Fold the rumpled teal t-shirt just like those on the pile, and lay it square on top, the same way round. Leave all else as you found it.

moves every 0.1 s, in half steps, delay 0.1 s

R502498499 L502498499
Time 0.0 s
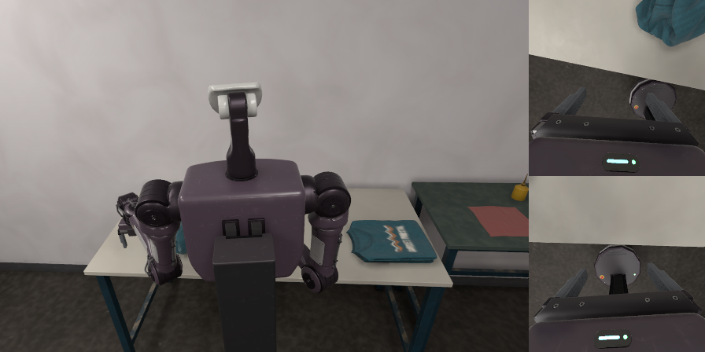C530 R485742511500600500600500505110e537708440 L364747521500600500600500505110e415705448

B502503499
B509510496
B518519493
B526529490
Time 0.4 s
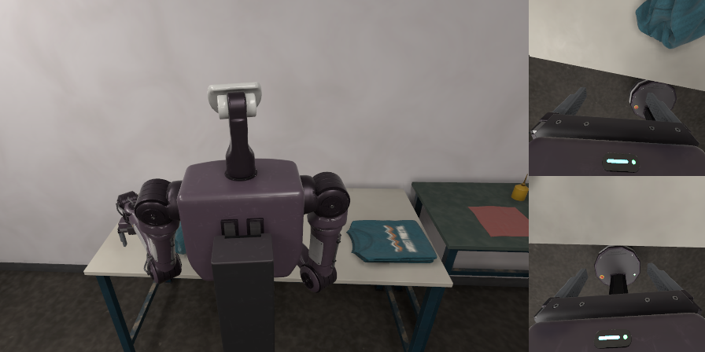C530 R483742514500600500600500504110e533708443 L362746526500600500600500504110e411705453

R493502504 B532537487
L494504501 B537542485
B540545484
B542546484
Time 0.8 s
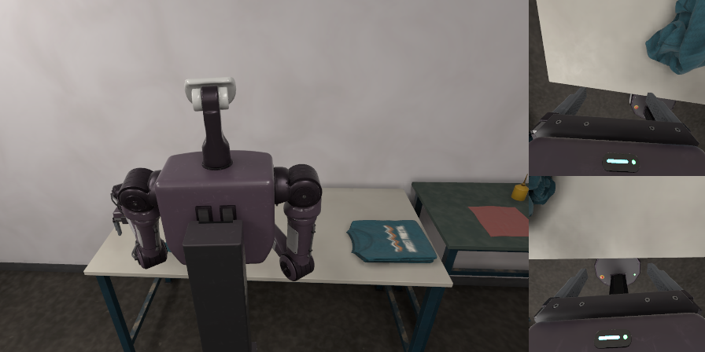C530 R469742528500600500600500500110e521708452 L349747544500600500600500500110e399705466

B541544484
B537541485
B533537486
B527530489
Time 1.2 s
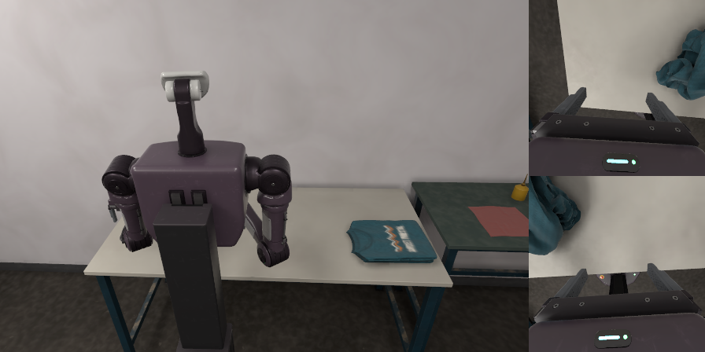C530 R454742545500600499600500495110e502708467 L335747567500600500600500495110e381705486

B519521493
B510512496
hold
hold
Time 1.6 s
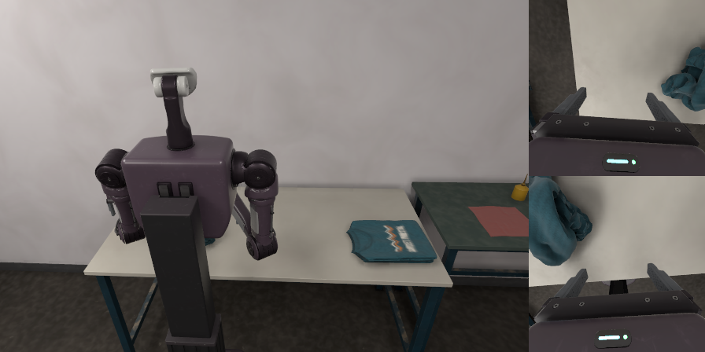C530 R449742552500600500600500493110e493708474 L330747577500600500600500493110e373706497

hold
hold
hold
R498500504
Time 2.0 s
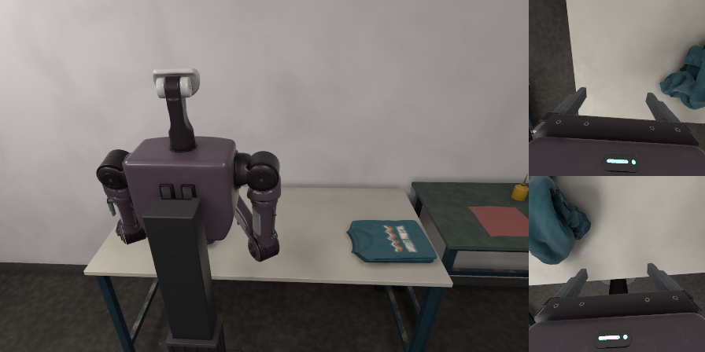C530 R449742551500600500600500493110e493708475 L330747576500600500600500493110e373705497

hold
hold
hold
hold
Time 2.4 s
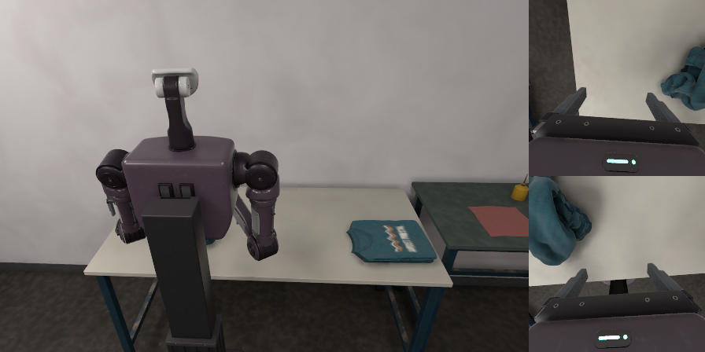C530 R449742552500600500600500493110e493708475 L330746576500600500600500493110e373705497

hold
hold
Le488498500
hold
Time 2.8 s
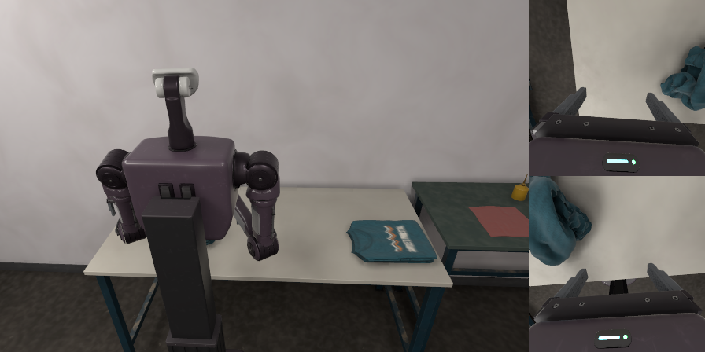C530 R449742552500600500600500493110e493708475 L330747576500600500600500493110e372705497

L504498495500500500460e486498499
L518498495500500500460
L534498492500500500460
L557500486
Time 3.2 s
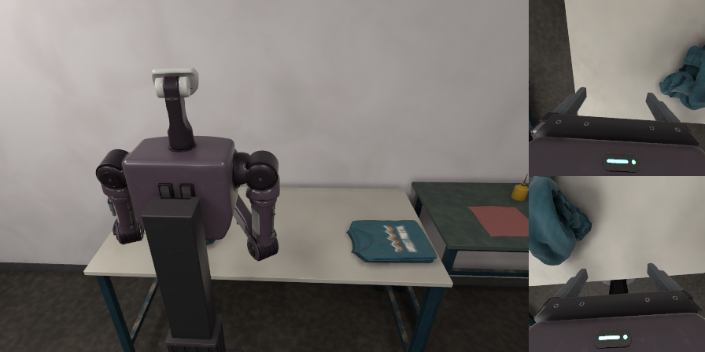C530 R449742552500600500600500493110e493708475 L333747576501600500600499493110e371706495

L572502477
L578506476500500500469
L577512477e507504464
L576520480e498502469
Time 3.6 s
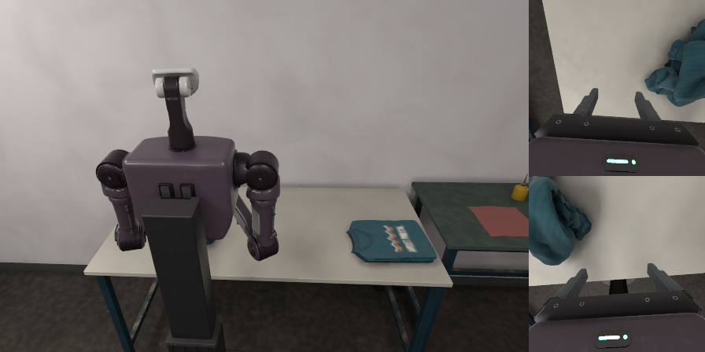C530 R449742552500600500600500493110e493708475 L350748571500600500600500493065e374707486

L575524482e501502474
L573530483
L571536483
L561546486
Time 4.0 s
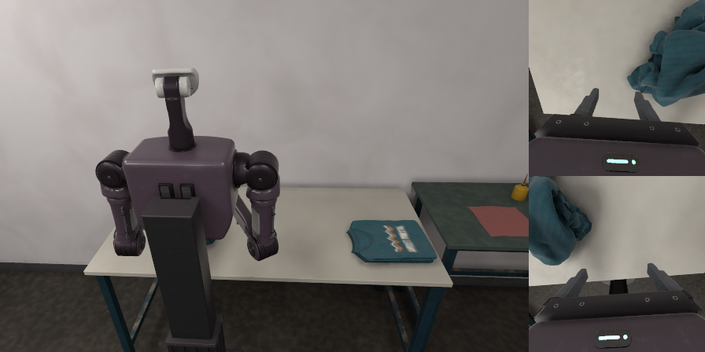C530 R449742552500600500600500493110e493708475 L365756567500600500600500493065e376708480

L547556489
L533568493
L520574495
L512578498
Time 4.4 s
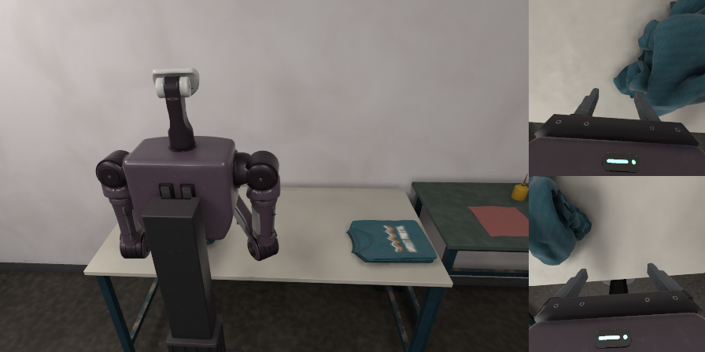C530 R449742552500600500600500493110e493708475 L373768566500600500600500493065e381708478

L508576498
L506562499
L503544498
L501522497
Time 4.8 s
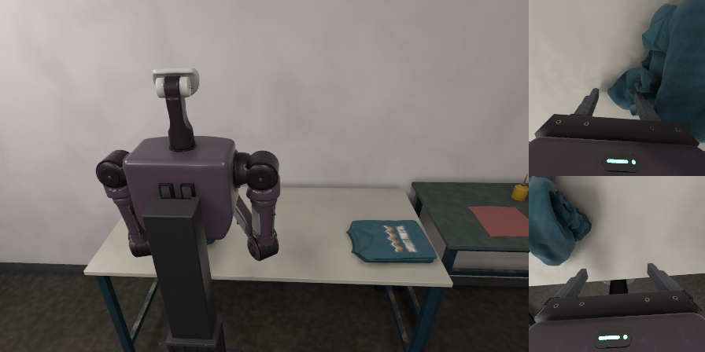C530 R449742552500600500600500493110e493708475 L374785566501600499600499493065e389708481

hold
L501504497501500502500
hold
hold
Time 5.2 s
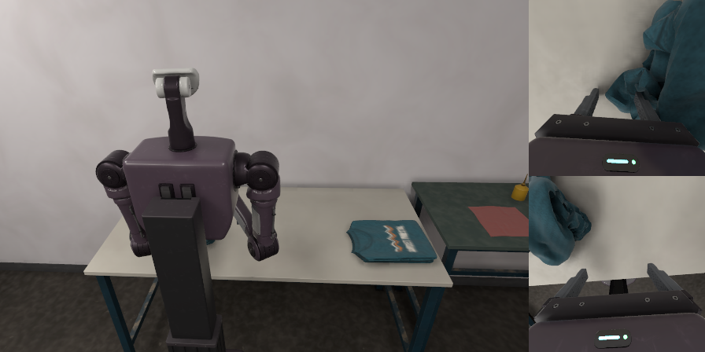C530 R449742552500600500600500493110e493708475 L374785566501600500600499493065e390708481

hold
L498504497
L498506497
L498508497
L498512497
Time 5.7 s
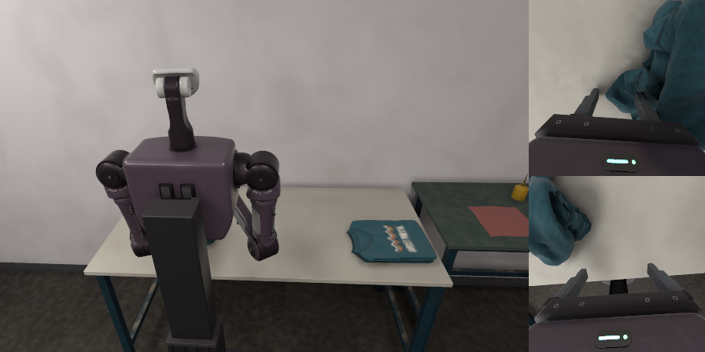C530 R449742552500600500600500493110e493708475 L374785566501600501600499493065e390708481

L500500500500500500500
L499498498499500503500
hold
hold
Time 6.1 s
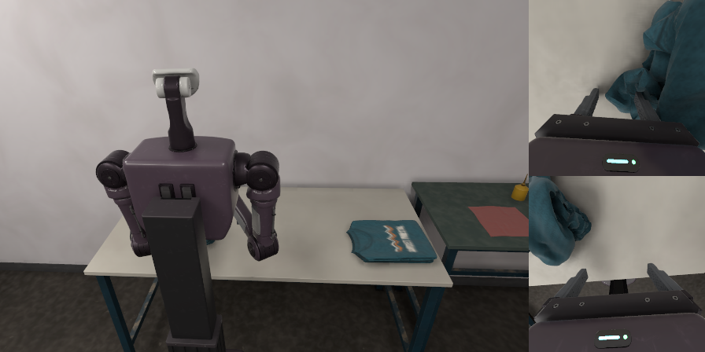C530 R449742552500600500600500493110e493708475 L374785566501600500600499493065e390708481

hold
hold
hold
hold
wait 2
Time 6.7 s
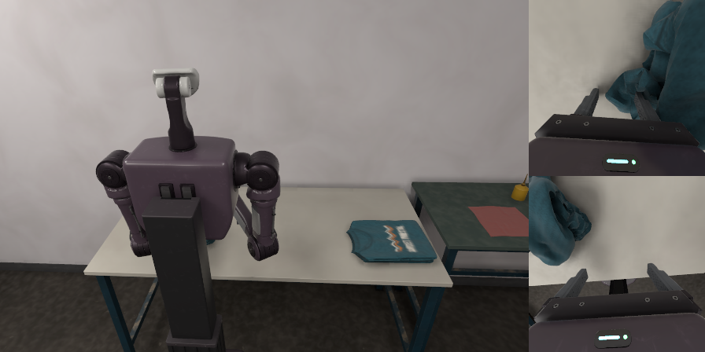C530 R449742552500600500600500493110e493708475 L374785566501600500600499493065e390708481

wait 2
L500502496499500503460
L500502496499500503460
L498502497499500503460
hold
L498502497501500502460
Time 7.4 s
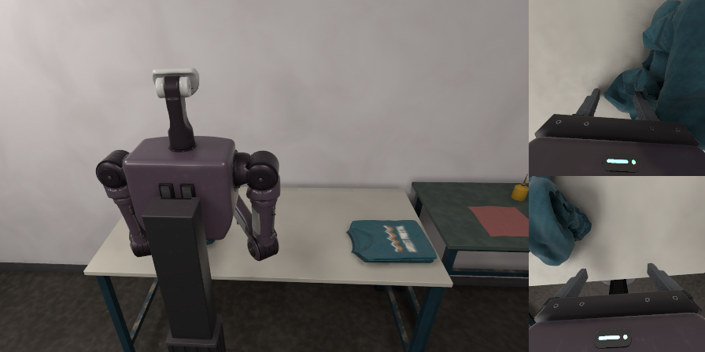C530 R449742552500600500600500493110e493708475 L374785566501600500600499493054e389708481

L498502497500500500490
L496502498498500501490
L496502498499500503493
L496502498499500503493
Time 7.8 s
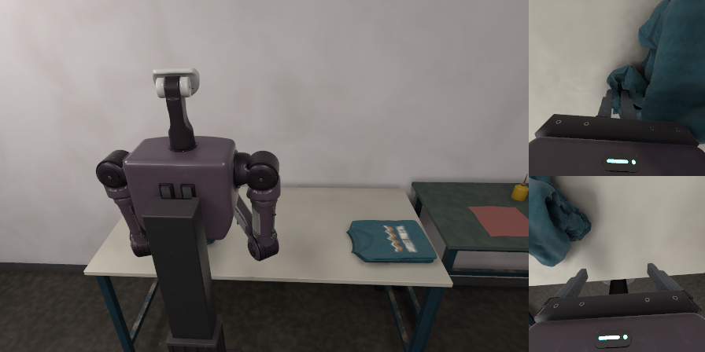C530 R449742552500600500600500493110e493708475 L374785566501600500600499492017e389708481

L500502496500500500490
L500502496500498500490
L498502497499498503494
L499502498499500503493
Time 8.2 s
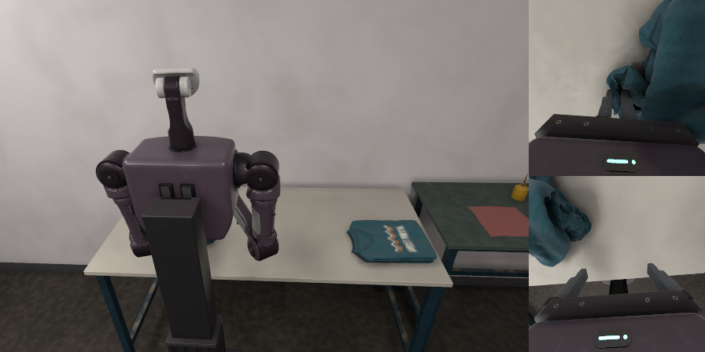C530 R449742552500600500600500493110e493708475 L374785566501600501600499493014e390708481

L500502496500500500493
L500502496500500500493
hold
hold
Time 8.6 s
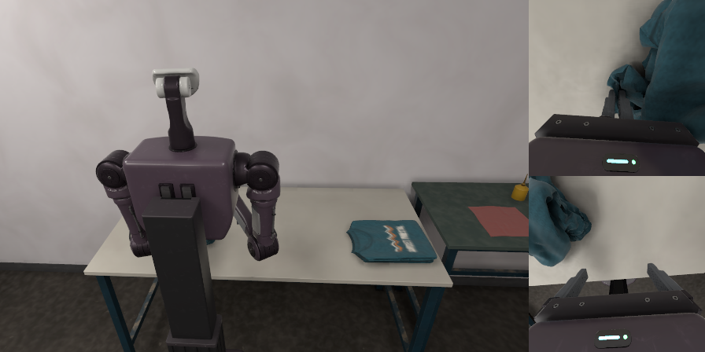C530 R449742552500600500600500493110e493708475 L374785566500600501600500493006e389708481

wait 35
L499502498
Le481502495
Le471502489
Le472502491
Le474500494
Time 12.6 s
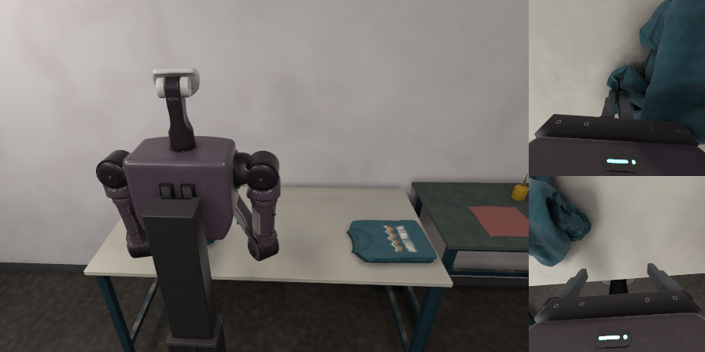C530 R449742552500600500600500493110e493708475 L374785566500600500600500493006e386708479

Le473500497
Le473500501
Le471500505
Le470498508
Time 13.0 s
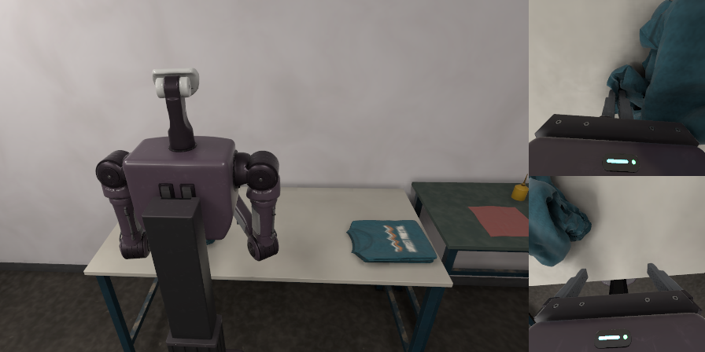C530 R449742552500600500600500493110e493708475 L374785566500600501600500493006e380708478

Le470498512
Le468498516
Le464496518
Le464494521
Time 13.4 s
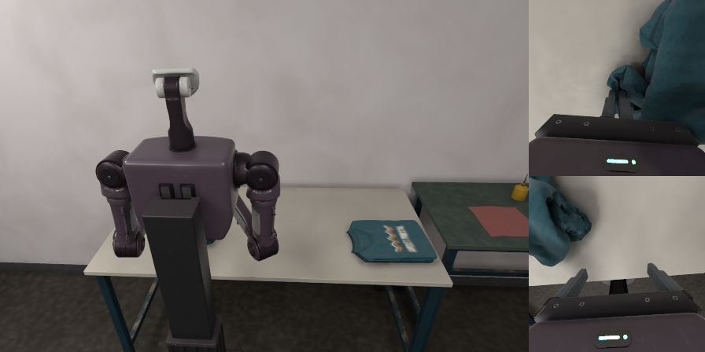C530 R449742552500600500600500493110e493708475 L374785566500600501600500493006e374708480

Le459492526
Le456490528
Le452486530
Le449482532
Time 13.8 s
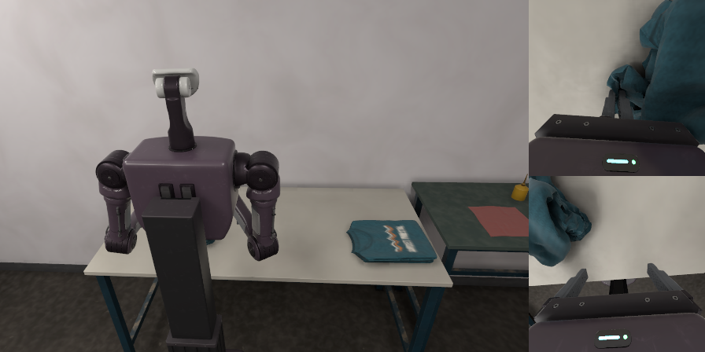C530 R449742552500600500600500493110e493708475 L374785566500600501600500493006e363705486

Le446478535
Le444474539
L499494498e452476532
L499478503502502499500e472486516
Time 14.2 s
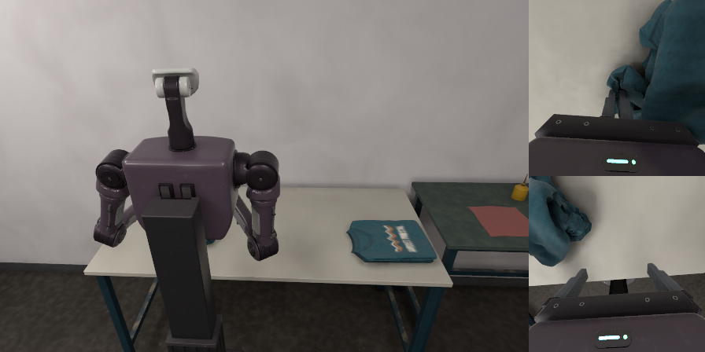C530 R449742552500600500600500493110e493708475 L374785566500600501600500493006e351700493

L504456507506504499495
L507430512509504500500
L509416516512504500500
L509414520513506499500
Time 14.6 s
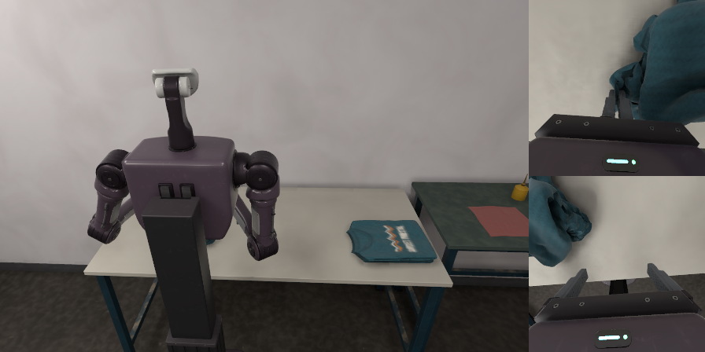C530 R449742552500600500600500493110e493708475 L375776568501600505600500491005e350700492

L510414522513506499500e462472531
L510412522512506500500e412434555
L508414518511506499500e405416559
L511414515512504498500e424420548
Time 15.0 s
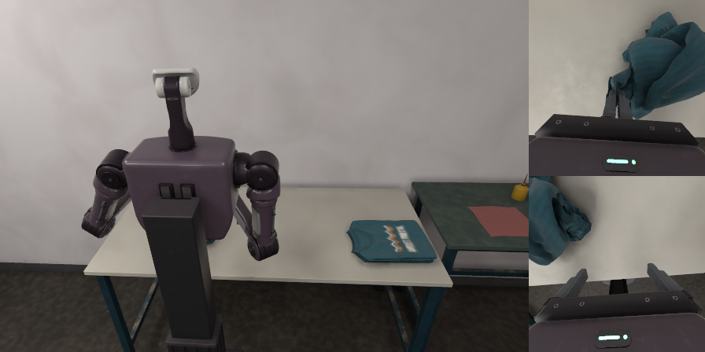C530 R449742552500600500600500493110e493708475 L377757573502599515599500486004e341693497

L512412514512504498500e441426538
L512410514514506497500e450428529
L515410514518506495500e458436519
L521412516518506495500e466442517
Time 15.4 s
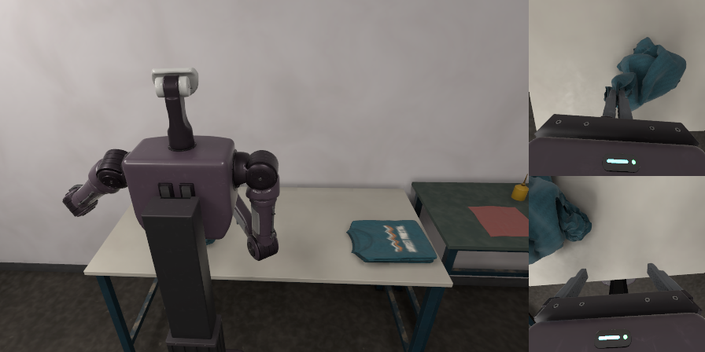C530 R449742552500600500600500493110e493708475 L379735577505596527598500482004e325673506

L523412517518506495500e474446519
L523412517519506496500e484460516
L523410517519506496500
L523408517519506496500e490466515
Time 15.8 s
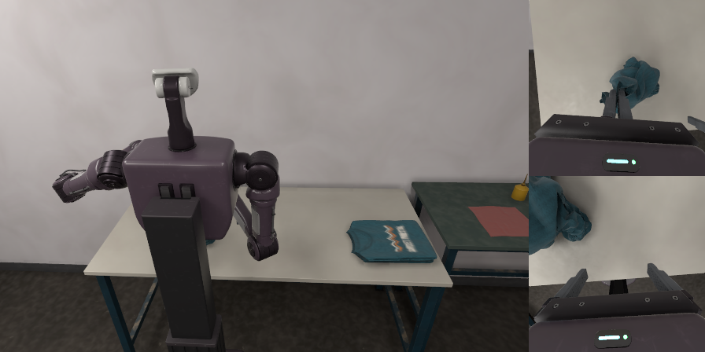C530 R449742552500600500600500493110e493708475 L384716581510591540598499478004e321664510

L525410516519506496500e485448518
L524410514519506496500e484442516
L523410512518506495500e485442511
L524408509518506495500e486444508
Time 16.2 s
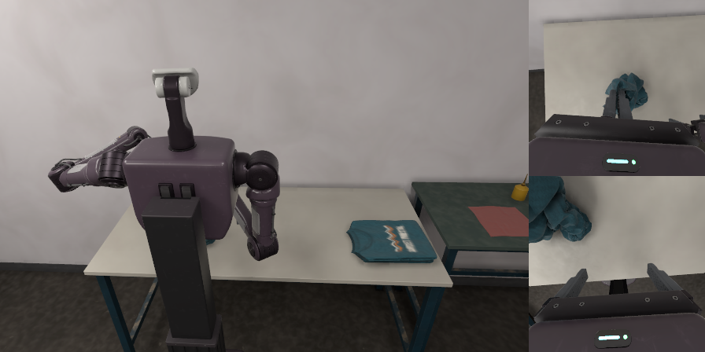C530 R449742552500600500600500493110e493708475 L389696585515584552596499474004e317652513

L526408508519506494500e492444507
L525410507520506495500e493450504
L522408506519506496500e492452502
L523408503518506495500e496454500
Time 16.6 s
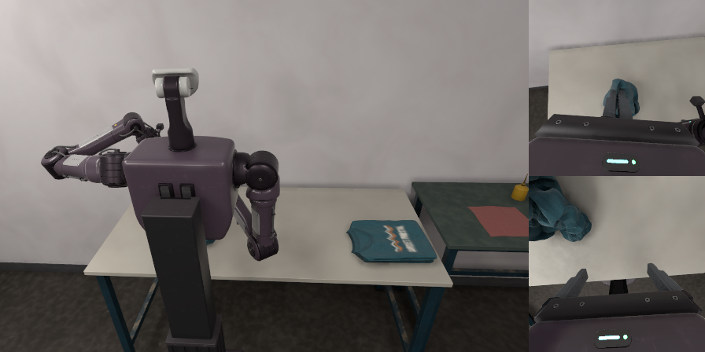C530 R449742552500600500600500493110e493708475 L394677587520575562595500470004e316640514

L522408501518506495500e501462502
Re498502504 L519408501518504495500e498466501
L519408501518502495500e500468500
Re498500504 L518408499519502494500e500468500
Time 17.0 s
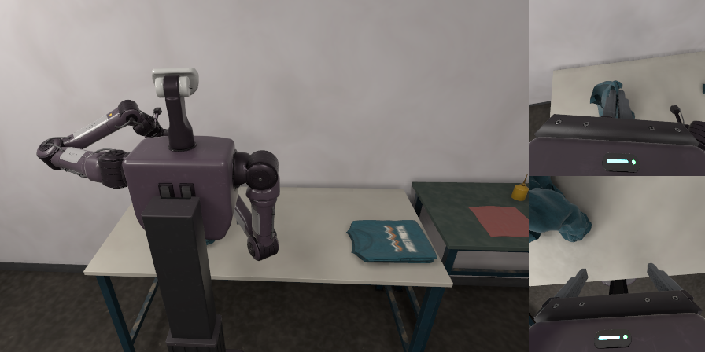C530 R449742552500600500600500493110e493707475 L397656588526566571594500466004e315632515

L520408498518502492500e501466497
L517406497517502493500e503470501
L519402496518504495500e504468502
L518408495519504494500e505468497
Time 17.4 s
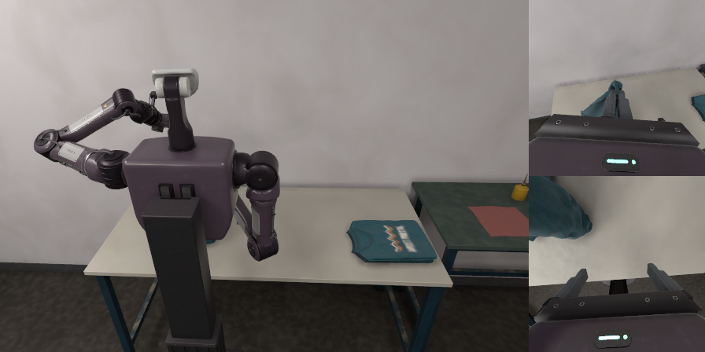C530 R449742552500600500600500493110e493708475 L401639589529556578594499465004e316626515

L518408492518502492500e504472500
L517408493517502493500e503470498
L518408495518502495500e504470500
L517408493519502494500e508474502
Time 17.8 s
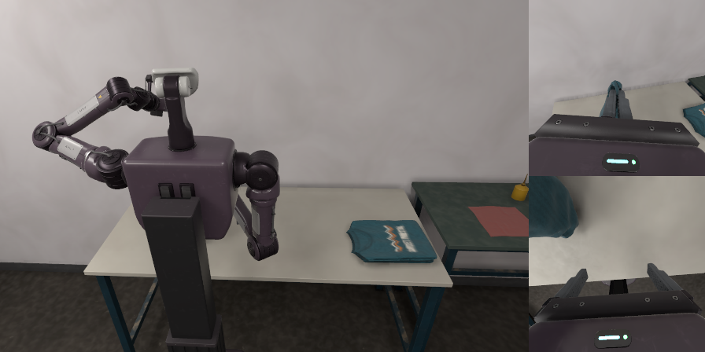C530 R449742552500600500600500493110e493708475 L404619588533543584593499463004e317619514

L517408490519504494500e507472496
L518406487517504493500e508470498
L519406485517502493500e513470506
L520406486519502494500e515474510
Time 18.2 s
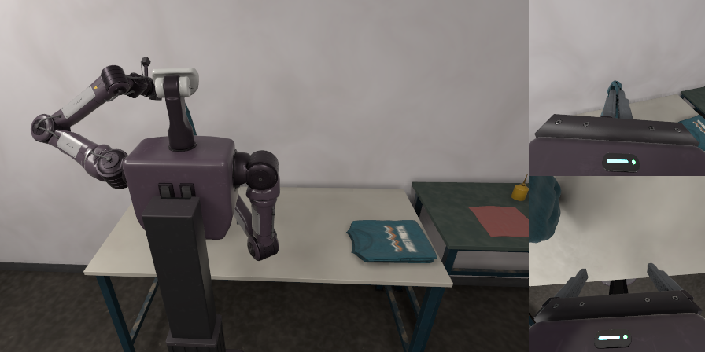C530 R449742552500600500600500493110e493708475 L407599586537530588592499461004e319612514

L520406486519502494500e513476506
L516406484518502492500e510470494
L512414481517502493500e507472489
L509432483513502495500e506480494
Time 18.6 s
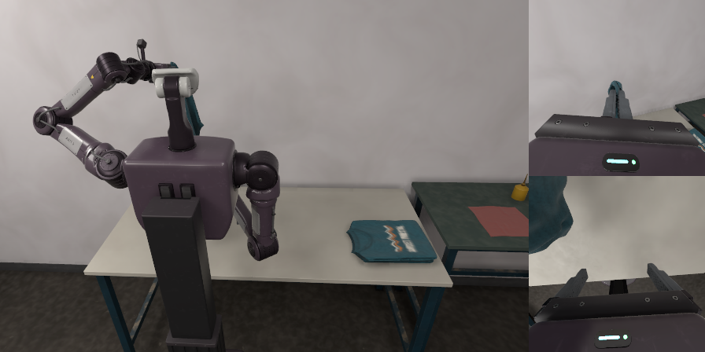C530 R449742552500600500600500493110e493708475 L410576584540515591592499460004e322603514

L506456487510502497500
L505478493
hold
hold
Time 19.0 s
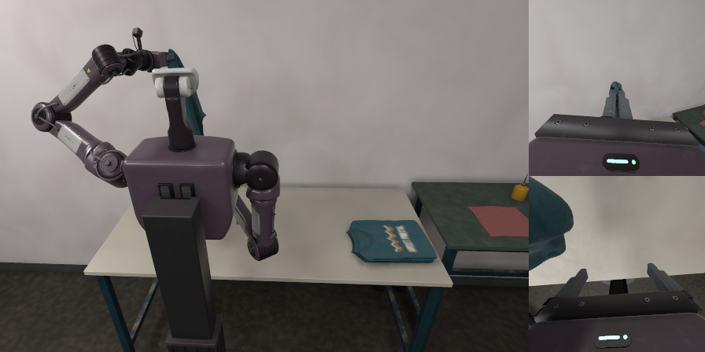C530 R449742552500600500600500493110e493708475 L411568582541509591591500459004e323602514

hold
hold
hold
L505498493
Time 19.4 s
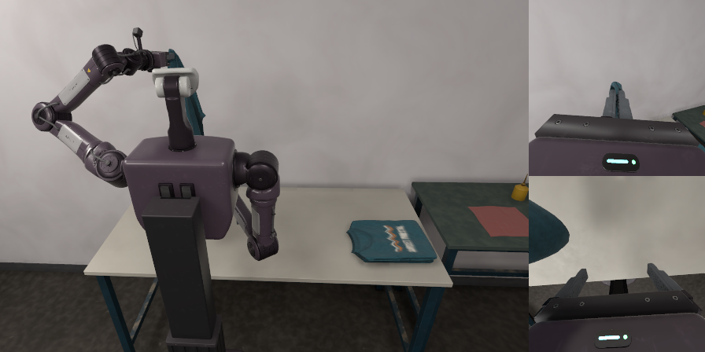C530 R449742552500600500600500493110e493708475 L411568582541509591591500459004e323602514

L507496492
hold
hold
hold
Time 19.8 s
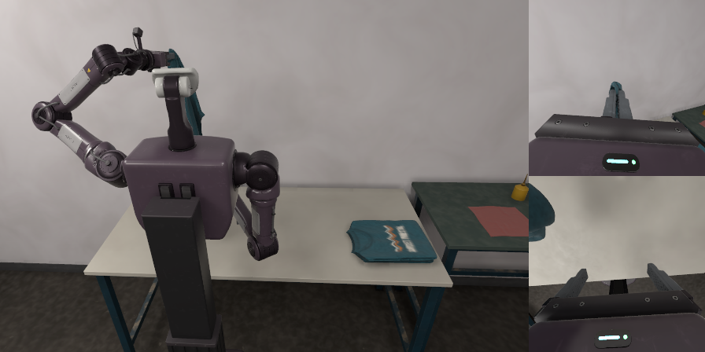C530 R449742552500600500600500493110e493708475 L412568581541509591591500459004e323601514

hold
hold
hold
hold
